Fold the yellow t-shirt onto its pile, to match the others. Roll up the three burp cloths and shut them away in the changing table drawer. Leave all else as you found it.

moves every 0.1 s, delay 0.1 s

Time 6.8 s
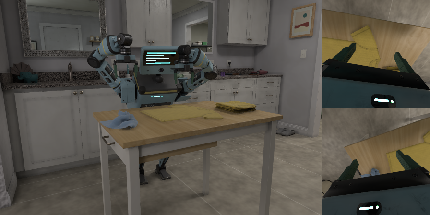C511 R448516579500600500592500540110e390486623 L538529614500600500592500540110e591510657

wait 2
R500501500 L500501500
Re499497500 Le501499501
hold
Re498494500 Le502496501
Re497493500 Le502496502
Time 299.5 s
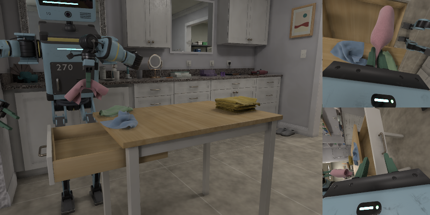C511 R343559473586547481450582473044e249480514 L406526512494600493456504590007e456491575

L480505492500495501500
L486509494
L489515495501499500500
L491522496501500500500e492506497
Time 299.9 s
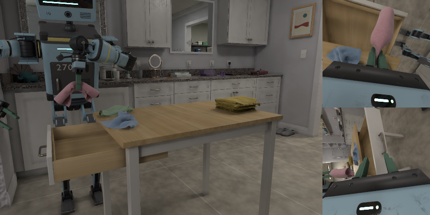C511 R343559473586547481450582472044e249480514 L399530509493600494452502588007e449493571

L492527497501500500500
L492532498501500500500
L493534498501500500500
L494534498
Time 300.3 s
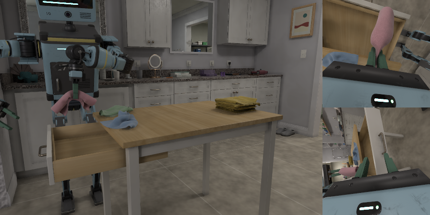C511 R343559473586547481450582472044e249480514 L396542508493600495452501588007e446499571

L495531498501500500500
L496526499
L497519499500500499500
L499510500
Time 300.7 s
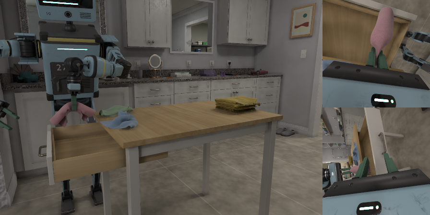C511 R343559473586547481450582473044e249480514 L394554507494600497452500588007e442504572

L500503500500500500500
hold
L500500500
hold
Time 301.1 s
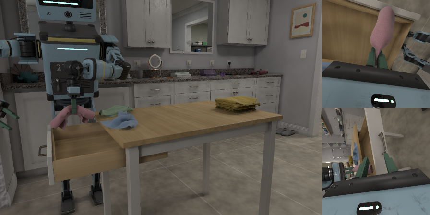C511 R343559473586547481450582472044e249480514 L394556507494600497453500588007e442504572

hold
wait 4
L501501500
L503505501
L505510503501500499500
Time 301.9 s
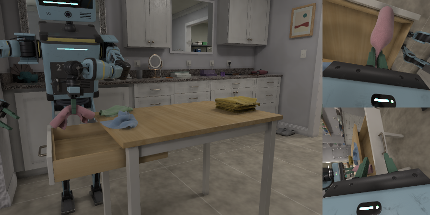C511 R343559473586547481450582473044e249480514 L395557507494600497453500588007e442505572

L506513503
L506515503500499499500
L505516502500499499500
L503515501501500499500
